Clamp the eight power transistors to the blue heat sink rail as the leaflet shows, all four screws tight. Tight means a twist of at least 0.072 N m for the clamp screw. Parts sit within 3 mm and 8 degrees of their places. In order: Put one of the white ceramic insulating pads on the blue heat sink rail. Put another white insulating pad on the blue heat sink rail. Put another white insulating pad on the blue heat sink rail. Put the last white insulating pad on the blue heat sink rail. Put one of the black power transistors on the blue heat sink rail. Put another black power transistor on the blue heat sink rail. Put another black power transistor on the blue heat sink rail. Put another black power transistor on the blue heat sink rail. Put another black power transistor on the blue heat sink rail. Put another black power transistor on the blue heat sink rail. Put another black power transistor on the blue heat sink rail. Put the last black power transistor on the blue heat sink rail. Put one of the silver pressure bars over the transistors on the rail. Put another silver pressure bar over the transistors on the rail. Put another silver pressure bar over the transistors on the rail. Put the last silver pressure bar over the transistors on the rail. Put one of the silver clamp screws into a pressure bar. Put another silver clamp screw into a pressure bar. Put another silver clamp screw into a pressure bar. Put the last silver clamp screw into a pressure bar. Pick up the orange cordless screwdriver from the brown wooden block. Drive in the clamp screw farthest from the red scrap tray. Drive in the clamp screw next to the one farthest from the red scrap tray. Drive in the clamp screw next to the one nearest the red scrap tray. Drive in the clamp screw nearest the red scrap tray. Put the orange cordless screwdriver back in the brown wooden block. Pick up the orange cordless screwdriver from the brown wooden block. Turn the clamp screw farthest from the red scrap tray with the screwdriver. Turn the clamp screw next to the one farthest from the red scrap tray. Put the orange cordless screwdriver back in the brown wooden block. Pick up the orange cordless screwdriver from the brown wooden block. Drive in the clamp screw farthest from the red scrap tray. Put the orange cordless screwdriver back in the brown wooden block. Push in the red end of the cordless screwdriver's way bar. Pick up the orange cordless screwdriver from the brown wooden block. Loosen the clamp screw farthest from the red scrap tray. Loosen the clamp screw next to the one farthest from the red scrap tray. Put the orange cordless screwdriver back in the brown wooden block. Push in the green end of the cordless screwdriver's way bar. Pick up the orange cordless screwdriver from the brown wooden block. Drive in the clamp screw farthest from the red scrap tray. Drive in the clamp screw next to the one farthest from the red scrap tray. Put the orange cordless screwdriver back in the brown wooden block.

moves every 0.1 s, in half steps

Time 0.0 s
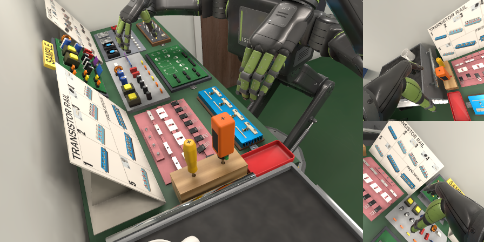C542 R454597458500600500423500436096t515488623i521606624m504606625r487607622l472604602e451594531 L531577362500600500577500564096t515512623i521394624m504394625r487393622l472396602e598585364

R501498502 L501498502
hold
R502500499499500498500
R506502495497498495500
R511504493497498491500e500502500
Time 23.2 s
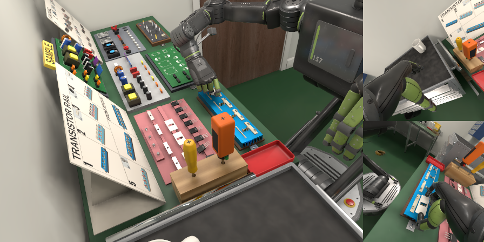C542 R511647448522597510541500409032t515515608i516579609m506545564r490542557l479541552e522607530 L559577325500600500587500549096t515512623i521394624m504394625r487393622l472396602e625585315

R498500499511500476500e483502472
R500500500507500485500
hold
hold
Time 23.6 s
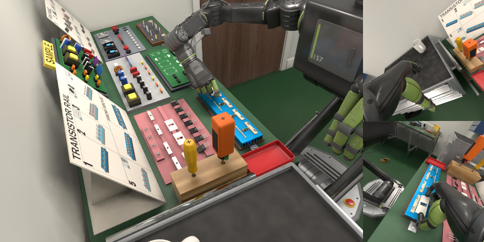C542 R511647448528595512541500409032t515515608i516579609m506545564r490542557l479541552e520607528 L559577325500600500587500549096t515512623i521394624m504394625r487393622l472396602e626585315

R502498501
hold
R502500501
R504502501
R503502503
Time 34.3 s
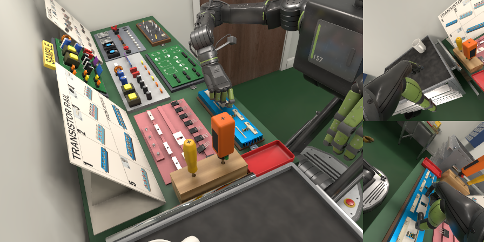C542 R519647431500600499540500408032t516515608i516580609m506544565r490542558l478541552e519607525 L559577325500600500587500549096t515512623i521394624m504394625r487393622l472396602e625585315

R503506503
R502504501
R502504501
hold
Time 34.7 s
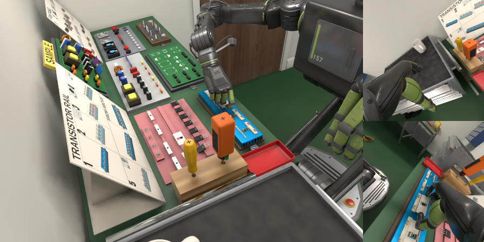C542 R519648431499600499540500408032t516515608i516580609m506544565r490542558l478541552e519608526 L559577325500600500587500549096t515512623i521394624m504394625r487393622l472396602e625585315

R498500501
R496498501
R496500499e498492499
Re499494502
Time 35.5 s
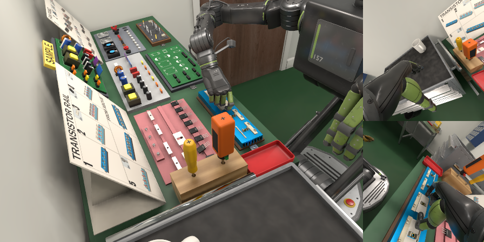C542 R518650431499600499540500408032t517515608i516580609m506544565r490542558l478541552e519608526 L559577325500600500587500549096t515512623i521394624m504394625r487393622l472396602e625585315

R505506504
R503506505
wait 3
Rt499502500i500497500
Rt500500501i500499500
Rt500498503i500502503
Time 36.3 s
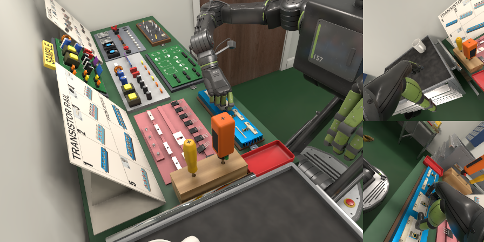C542 R518651431499600499540499408032t516516608i515580609m506544565r490542558l478541552e520608526 L559577325500600500587500549096t515512623i521394624m504394625r487393622l472396602e626585315

R502502501
hold
hold
Rt499497502i499503502
R501502502
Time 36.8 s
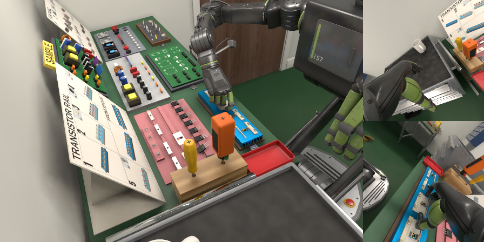C542 R518650431499600499540499408032t516515610i516580611m506544565r490542558l478541552e519608526 L559577325500600500587500549096t515512623i521394624m504394625r487393622l472396602e625585315

R501498502i499504503
R501490502t500497501
R495478496i500503501
R484464485i500501500m500500502r500499502l500499501
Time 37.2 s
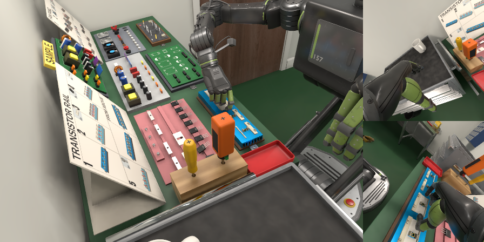C542 R518648431500600499540499408037t515512611i515584613m506544565r490542558l478541552e519607525 L559577325500600500587500549096t515512623i521394624m504394625r487393622l472396602e625585315

R466462469i500498499m500499505r500498503l500499504
R446468450t500501500m500500506r501497504l500499503
R431478437m500500506r501498503
R424490435500500500500m500500504r500500502l500500502e472492420
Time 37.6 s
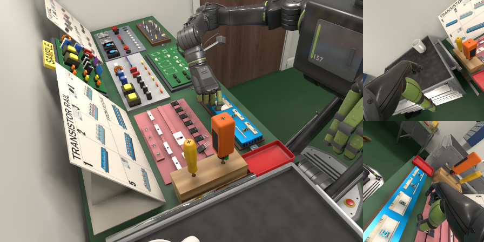C542 R507641421500600499540499408035t515513611i515582612m506544571r490539562l478540555e513606513 L559577325500600500587500549096t515512623i521394624m504394625r487393622l472396602e625585315

R425498436r500500502
R432504435m500500501r500500502
R436510437m500500501r500500502l501500502
R437518439
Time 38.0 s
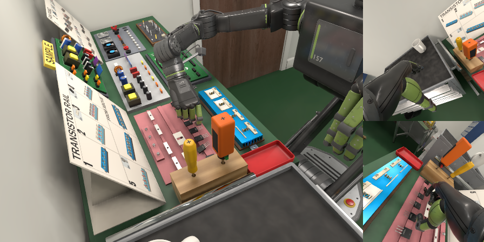C542 R491643407501600500540499408035t515513611i515582612m506544574r490539564l478540557e509606494 L559577325500600500587500549096t515512623i521394624m504394625r487393622l472396602e625585315

R449526449r500501501
R466532467r500501501l500500501
R484528485
R495514496l500499501
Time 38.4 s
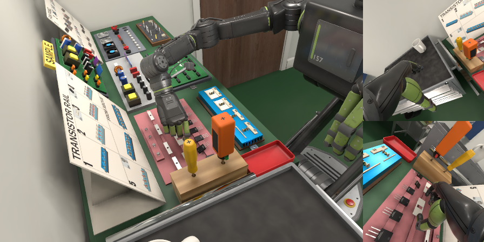C542 R482649398501600500540499408035t515513611i515582612m506544574r490540566l479540559e509608482 L559577324500600500587500549096t515512623i521394624m504394625r487393622l472396602e626585315

hold
R501498502500500500500
hold
hold
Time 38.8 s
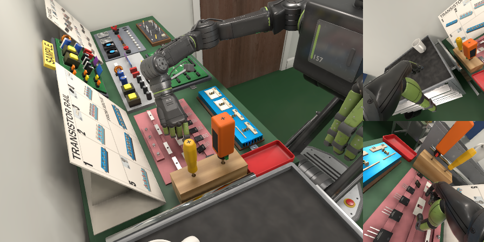C542 R482649398500600500540500408035t515513611i515582612m506544574r490540566l479539560e509608482 L559577325500600500587500549096t515512623i521394624m504394625r487393622l472396602e626585315

R498510501
R496522501502500501500
R499526502
R501522502
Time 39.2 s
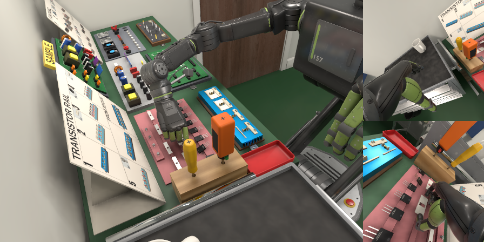C542 R482654398500600501540500408035t515513611i515581612m506544574r490540566l479539560e509610481 L559577325500600500587500549096t515512623i521394624m504394625r487393622l472396602e626585315

R501512502
hold
R501510502t500499500
hold
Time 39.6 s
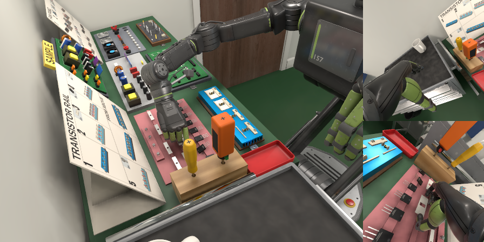C542 R482654398500600500540500408035t515512611i515581612m506544574r490540566l479539560e510610481 L559577325500600500587500549096t515512623i521394624m504394625r487393622l472396602e625585315

Rt501505496i501495496
hold
Ri501495497
Rt500501500i500498500
Rt499503500i500495500m500500498r500500498l500501498
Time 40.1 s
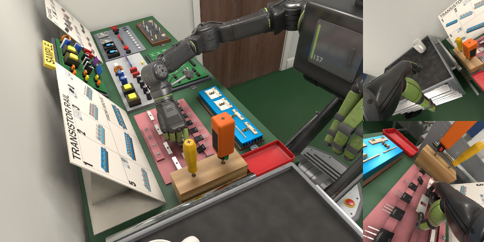C542 R482655398500600500540500408031t516515608i516580608m506544574r490540566l479539560e510611481 L559577325500600500587500549096t515512623i521394624m504394625r487393622l472396602e625585315

Rm500500497r500500497l501500497
Rt500504500m500500497r500500497l501500497
R501500502m500500497r500500497l501500497
R501492502m500500497r500500497e498490499
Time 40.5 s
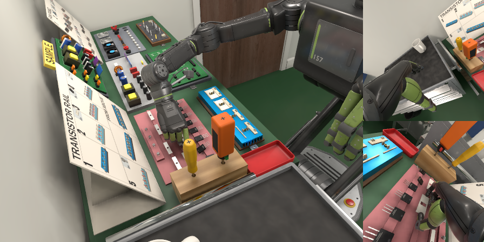C542 R482655398500600501540500408031t516515608i516579609m506544570r490540562l479539556e510611481 L559577325500600500587500549096t515512623i521394624m504394625r487393622l472396602e625585315

R501480502
R509462505m500500497r500501497l500501498
R522450509
R544448520m500500497l500501498
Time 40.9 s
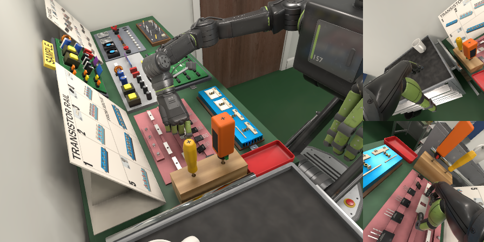C542 R485647399500600501540500408031t516515608i516579609m506544567r491541559l479540553e509607483 L559577325500600500587500549096t515512623i521394624m504394625r487393622l472396602e625585315

R565456528
R581466535m500501498r499501499l500501499e500488561
R591474536e505490566
R595486537e507498559
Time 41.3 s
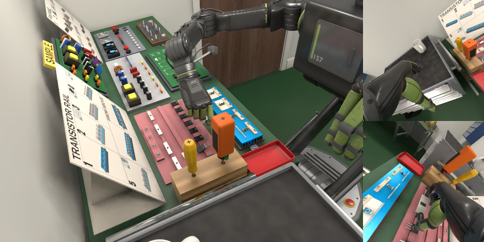C542 R503640406499600500540501408032t516515608i516579609m506545564r490541558l479541552e509605497 L559576325500600500587500549096t515512623i521394624m504394625r487393622l472396602e626585315

R595498537e509502553
R590510534e509506545
R585520530e509508538
R564526524e508508530
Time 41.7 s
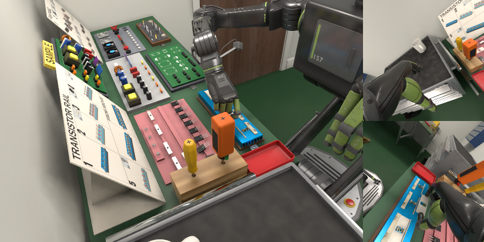C542 R522643413500600500540501408032t516515608i516579609m506545564r490541558l478541552e511605507 L559577325500600500587500549096t515512623i521394624m504394625r487393622l472396602e626585315

R541526517
R520516508
hold
hold
hold
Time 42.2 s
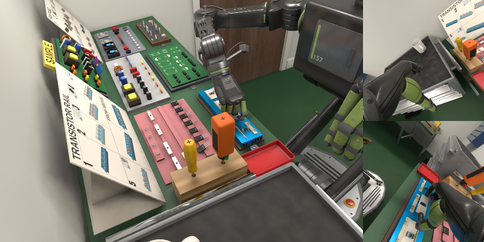C542 R526646414500600501540500408032t516515608i516579609m506545564r490541558l478541552e512607510 L559577325500600500587500549096t515512623i521394624m504394625r487393622l472396602e625585315

hold
R501502502
R503506503
R503506503
R502504501
